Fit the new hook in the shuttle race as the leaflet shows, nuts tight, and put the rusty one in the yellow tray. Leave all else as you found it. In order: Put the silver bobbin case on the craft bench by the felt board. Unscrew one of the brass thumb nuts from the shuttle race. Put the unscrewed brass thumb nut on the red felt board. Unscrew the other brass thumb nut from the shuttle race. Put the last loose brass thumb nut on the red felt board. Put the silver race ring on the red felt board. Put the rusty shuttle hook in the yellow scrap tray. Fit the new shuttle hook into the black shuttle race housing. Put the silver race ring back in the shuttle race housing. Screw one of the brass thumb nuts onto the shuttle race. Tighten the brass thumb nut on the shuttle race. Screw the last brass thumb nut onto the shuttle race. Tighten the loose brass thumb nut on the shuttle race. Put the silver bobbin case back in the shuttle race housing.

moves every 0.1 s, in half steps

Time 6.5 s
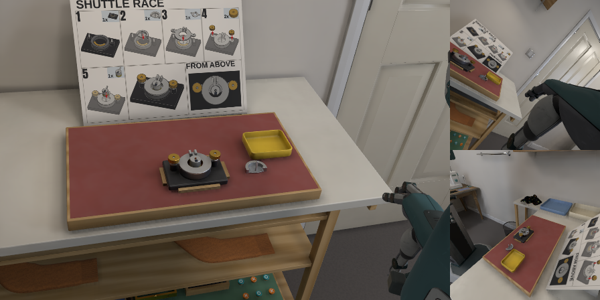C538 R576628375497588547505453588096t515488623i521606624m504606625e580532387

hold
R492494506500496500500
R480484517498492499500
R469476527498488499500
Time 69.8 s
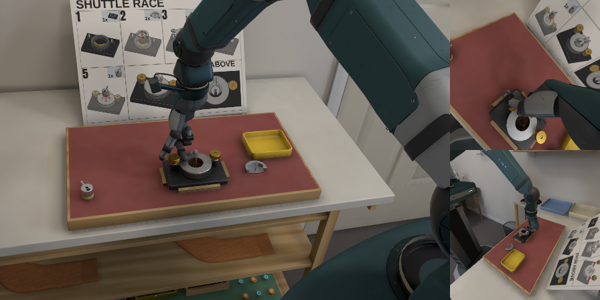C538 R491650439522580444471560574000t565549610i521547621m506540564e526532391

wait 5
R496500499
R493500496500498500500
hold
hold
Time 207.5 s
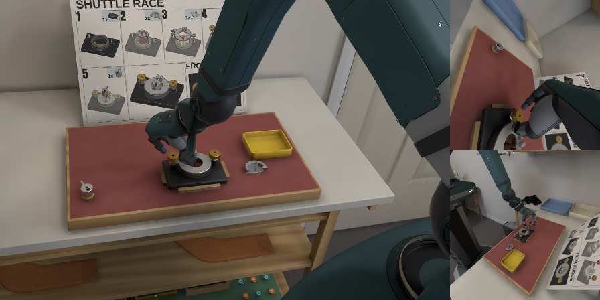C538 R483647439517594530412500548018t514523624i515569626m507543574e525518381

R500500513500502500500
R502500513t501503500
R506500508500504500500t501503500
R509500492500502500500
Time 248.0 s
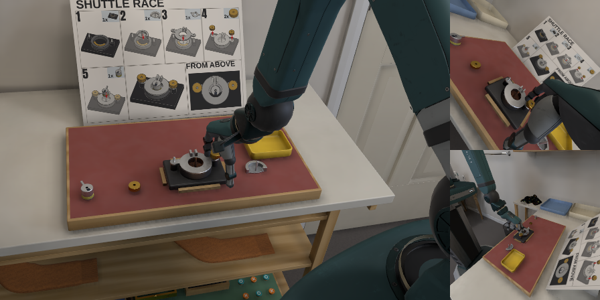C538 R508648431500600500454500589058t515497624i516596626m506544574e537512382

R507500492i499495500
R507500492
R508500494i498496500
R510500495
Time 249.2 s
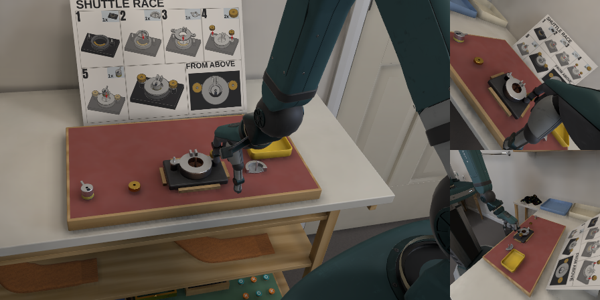C538 R512648428500600500456500590056t515497624i515591626m506544574e539511382

R511498512i497508498
R509498511502504501500
R509498513i498510498
R508498515500504500500
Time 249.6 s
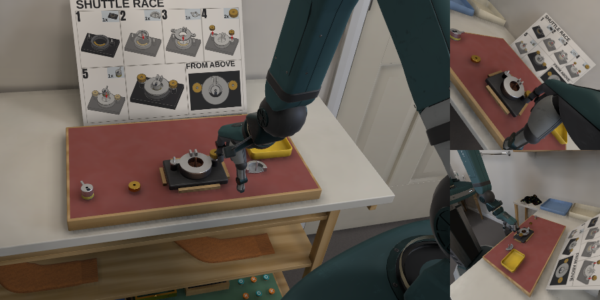C538 R513648429500600500457500590056t515497624i514591626m506544574e540511382

R506498516i499512498
R503498518i500513497
R499500516502502501500
R497500516i502511498
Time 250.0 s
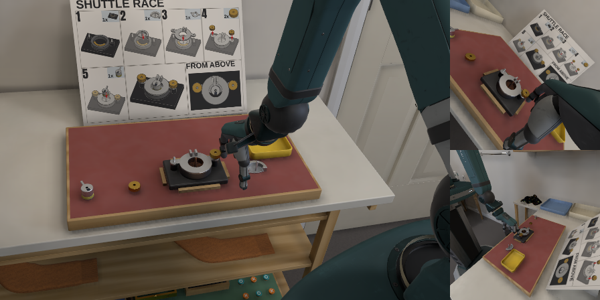C538 R515648431500600500458501591058t515497624i512595625m506544574e541511383

R496500513i503509498
R495498511i504505499
R495498509i504500500
R493500508i503497501
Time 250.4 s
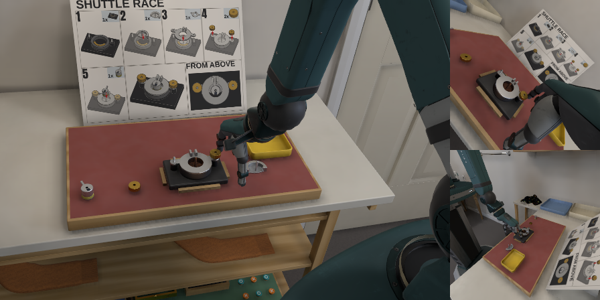C538 R514648433500600500459500591062t515497624i515604623m506544574e541511384

R493500508i502496501
R492500506i501495501
R493500504i500495501
R493500504i500495502
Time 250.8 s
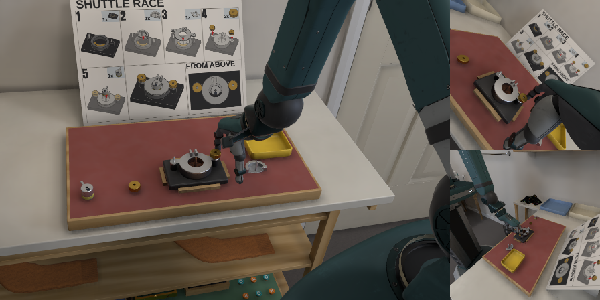C538 R513648435500600500459500591060t515497624i516600624m506544574e540512384

R491500502500498500500
R489500501i500496501
R490500499500498500500i500496501
R490500499
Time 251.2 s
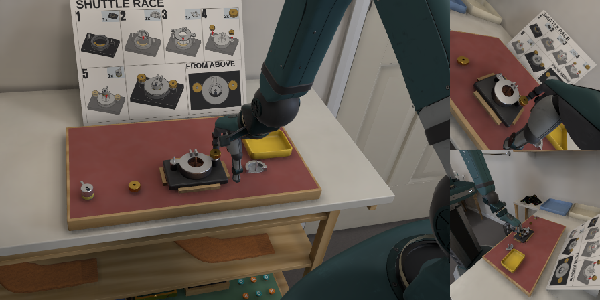C538 R511648436500600500458500591058t515497624i515597625m506544574e539512384

R490498499500498500500
R488498497i501497500
R488500497500496500500i501497500
R489500503
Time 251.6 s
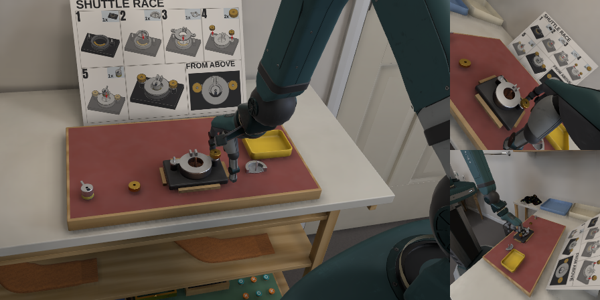C538 R509648435500600500457500590058t515497624i515596625m506544574e539513384

R490500512
R493498510
Ri500501500
Ri500502500
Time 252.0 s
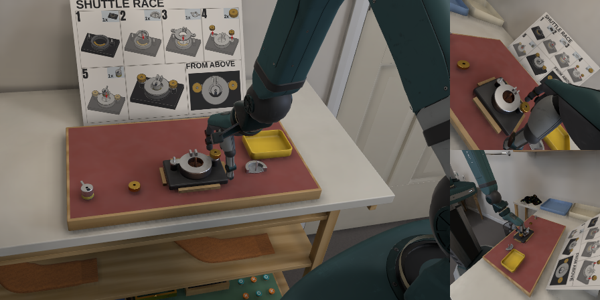C538 R508648437500600500456500590057t515497624i515595626m506544574e538513384

R500500500
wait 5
R504500493
R508500486
R506500485
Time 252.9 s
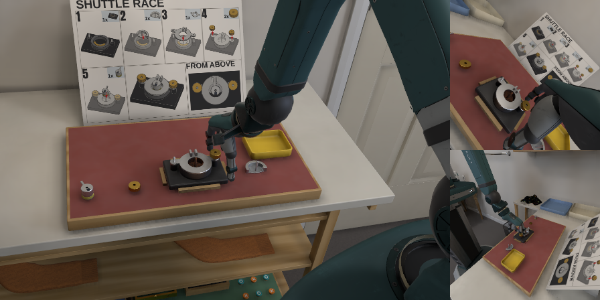C538 R508648436500600500456500590058t515497624i515596626m506544574e538513384

R499500489
R494500492500498500500
R494500492i500498500
R496500491500498500500
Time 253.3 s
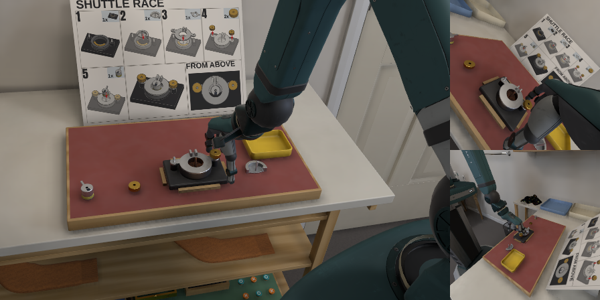C538 R508648434500600500455500589059t515497624i515598625m506544574e538512383

R497500489i500497500
R499500489500498500500
R501500490
R503500490i499496501
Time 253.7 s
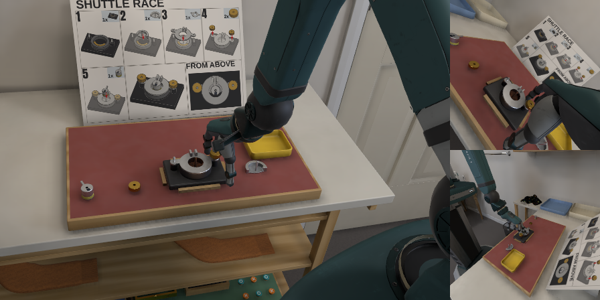C538 R508648432500600500454500589059t515497624i516598625m506544574e537512382

R503500488i499495501
R505500489
R507500492i499494501
R509500492i499494502
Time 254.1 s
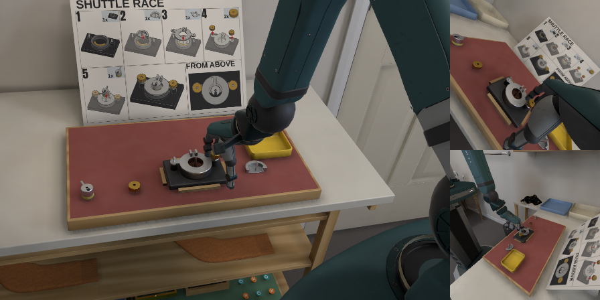C538 R508648430500600500454500589059t515497624i516598625m506544574e537511382

R510500493i499494502
R514500496i498494501
R513500498500502500500
R515500498i497495500
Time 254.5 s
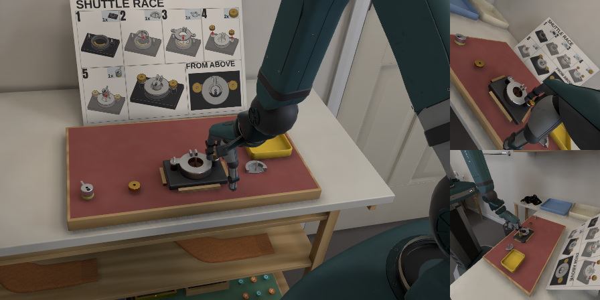C538 R509648429500600501454499589057t515497624i517595626m506544574e538511382

R516500501498504499500
R516502503
R515502504500504500500i497500499
R515500506500504500500i497503499
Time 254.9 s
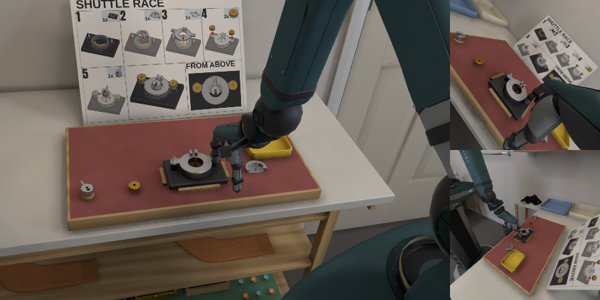C538 R511648428500600500455500589055t515497624i515590626m506544574e539511382

R513498506500504500500i498505499
R510498507i499506499
R508500509500504500500i499507499
R507500512i500508499
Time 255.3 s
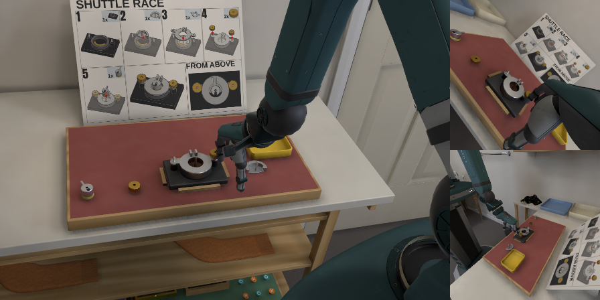C538 R513648429500600500457500590055t515497624i514590626m506544574e540511382

R507500512i500509498
R504500514i500511498
R502500515500502500500i500512497
R499500516i500513497
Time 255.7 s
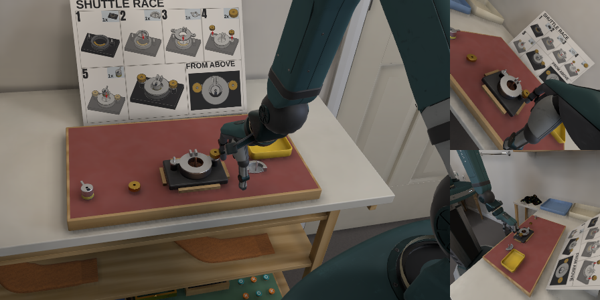C538 R514648430500600500458500591055t515497624i514590626m506544574e540511383

R497500516i501513497
R494500513502500501500i502512498
R495500511
R493500508i503505500
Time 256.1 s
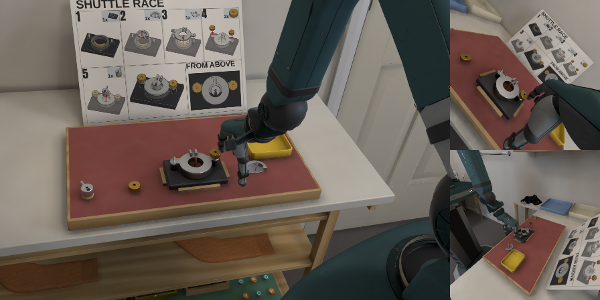C538 R514648433500600500459500591062t515497624i514604623m506544574e541511383

R493500508i502499501
R493500508i501493502
R492500506i500492502
R493500504i499494501
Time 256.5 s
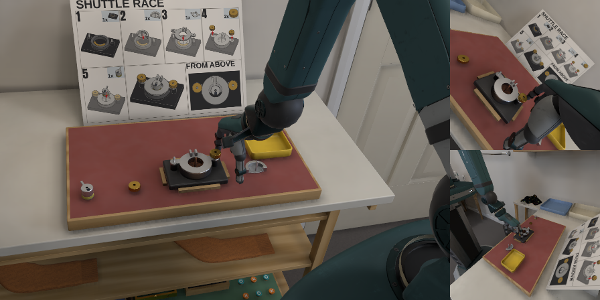C538 R513648435500600500459500591060t515497624i516600625m506544574e540512384

R491500504i500495501
R491500502500498500500i500496500
R491500502i501496500
R490500499500498500500
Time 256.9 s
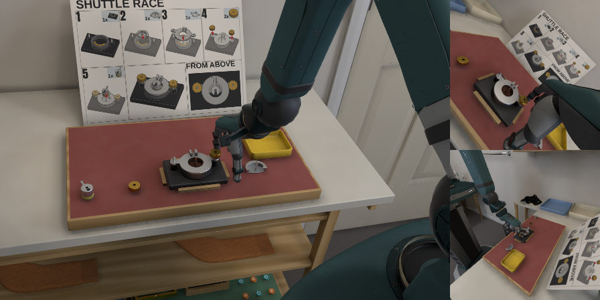C538 R512648436500600500458500591058t515497624i514596625m506544574e540512384

R488500499500498500500
R488500497500496500500
R489500495i501498501
R492498493
